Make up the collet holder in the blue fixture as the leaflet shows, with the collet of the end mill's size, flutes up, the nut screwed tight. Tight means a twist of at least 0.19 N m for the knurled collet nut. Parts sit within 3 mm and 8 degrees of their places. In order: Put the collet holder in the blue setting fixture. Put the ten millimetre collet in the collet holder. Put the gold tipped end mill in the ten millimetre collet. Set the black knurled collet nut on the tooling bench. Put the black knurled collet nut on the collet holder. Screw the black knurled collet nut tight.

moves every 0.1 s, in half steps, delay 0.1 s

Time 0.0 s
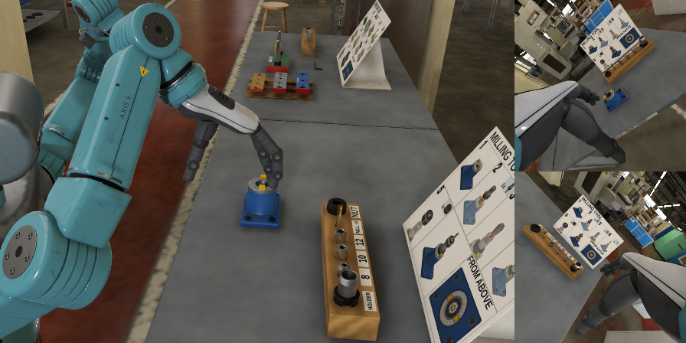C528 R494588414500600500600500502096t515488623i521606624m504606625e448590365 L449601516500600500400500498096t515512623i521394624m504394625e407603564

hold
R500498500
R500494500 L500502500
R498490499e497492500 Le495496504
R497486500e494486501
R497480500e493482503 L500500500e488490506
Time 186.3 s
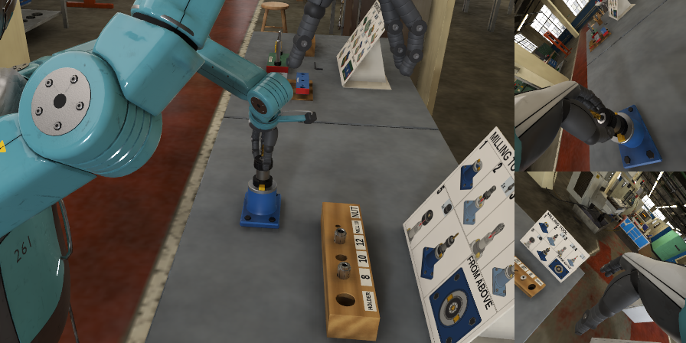C528 R527538389500600500600500502096t515488623i521606624m504606625e467543356 L508636518500600500519500402035t515477624i521427625m504428625e452571528

L501500498500510500500t502477494i499517496
L501500498500518500500t502479495i499515497
L500500500500528500500t502477494i499517496
L500500500500532500500t502475493i499518496m500509498
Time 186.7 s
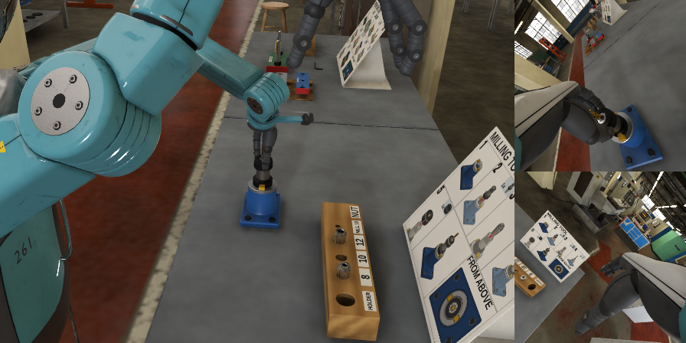C528 R527538389500600500600500502096t515488623i521606624m504606625e467543356 L508636518500600500506500400035t516477624i521427625m504428625e450570529

L500500500500534500500
L501500498500534500500t501482496i499513497m500506498
L501500498500534500500t501483496m501506498
L500500500500534500500
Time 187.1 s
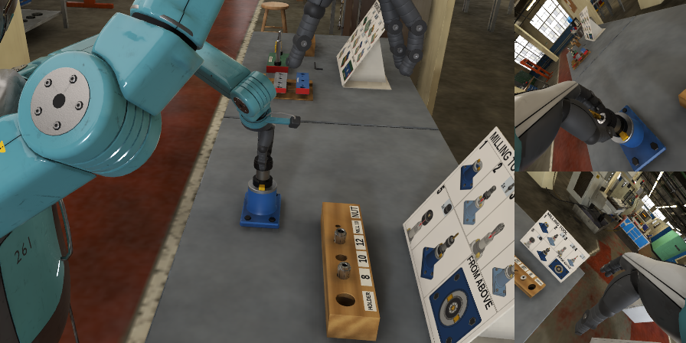C528 R527538389500600500600500502096t515488623i521606624m504606625e467543356 L508636518499600500482500402035t516477624i521427625m503428625e445571533

L500500500500534500500
L500500500500534500500e474498516
L500500500500534500500t500483496
L500500500500534500500
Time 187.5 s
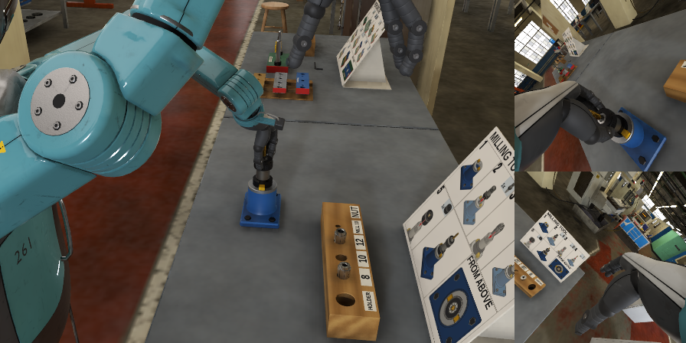C528 R527538389500600500600500502096t515488623i521606624m504606625e467543356 L508636518499600501461500408035t516478624i521427625m504428625e441571536

L500500500498534499500
L500500500498534499500
L500500500500534500500
L500500500500534500500
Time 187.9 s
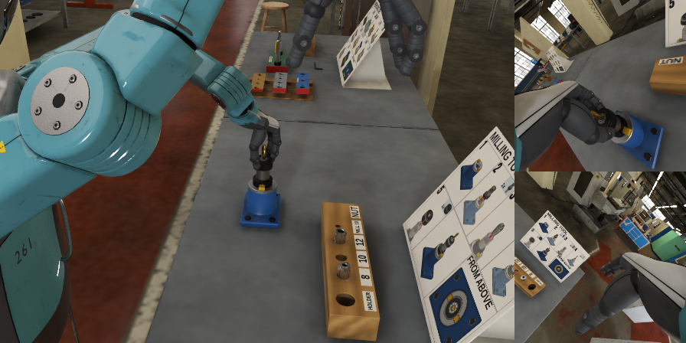C528 R527538389500600500600500502096t515488623i521606624m504606625e467543357 L508636518500600500437500423035t515478624i521427625m504428625e433573541

L500500500500534500500
L500500500500532500500
L500500500500524500500
L500500500500514500500
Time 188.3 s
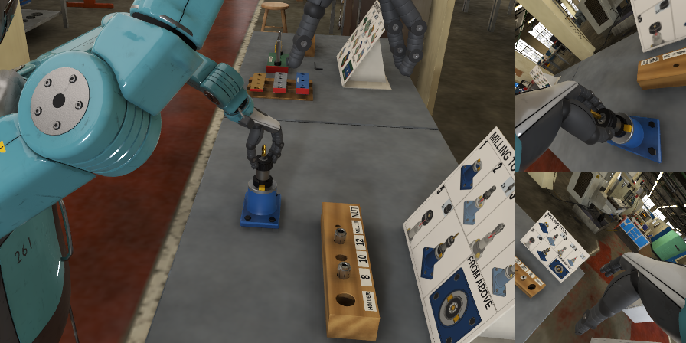C528 R527538389500600500600500502096t515488623i521606624m504606625e467543357 L508636518500600501421500439035t515478624i521427625m504428625e428575543

L500500500500506500500
hold
hold
L500500500500508500500t501479494i500515496m501507498
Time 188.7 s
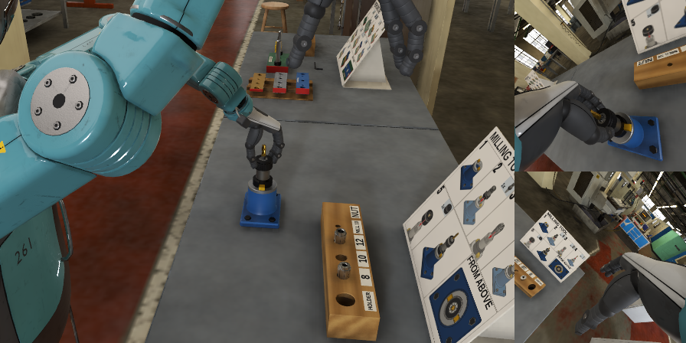C528 R527538389500600500600500502096t515488623i521606624m504606625e467543357 L508636518499600501419500441035t515478624i521427625m504428625e427575544

L500500500500516500500t501480495i500514497
L500500500500526500500t501482496i500512498m501506499
L500500500500534500500
L500500500500536500500i499512497m500506498
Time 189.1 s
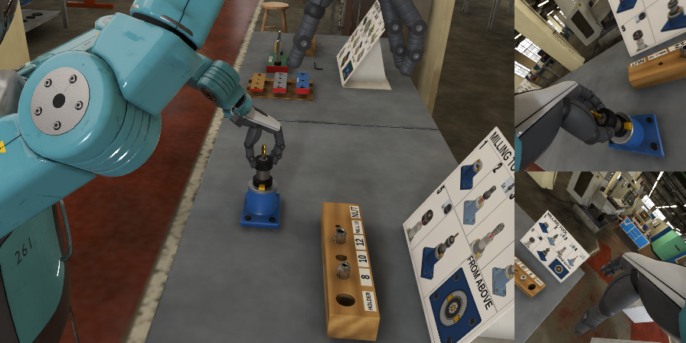C528 R527538389500600500600500502096t515488623i521606624m504606625e467543357 L508636518499600501410500456035t515478624i522427626m504428626e424577545

L500502500498536499500
L500502500498536499500
L498500499500538500500
L498500499500538500500e487502505
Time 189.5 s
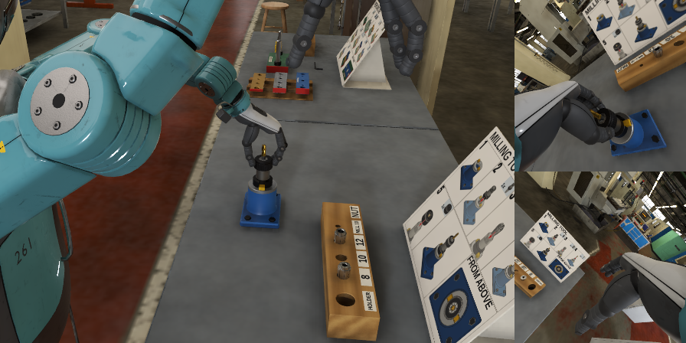C528 R527538389500600500600500502096t515488623i521606624m504606625e467543357 L508636518500600500403500478035t515478624i521427625m504428625e420579546

L500500500500536500500
L498502499500536500500
L498502499500538500500
L498500499500538500500
